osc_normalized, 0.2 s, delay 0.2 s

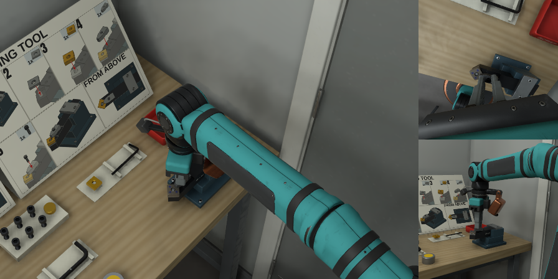R 463 -139 96, 0 -1 -100, 36 -93 1, 16. Camera 47 561 1351, 27 -52 -81, -86 -51 5

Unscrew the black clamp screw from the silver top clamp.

[0.000, 0.000, 0.000, -0.008, -0.004, -0.009, 0.72]
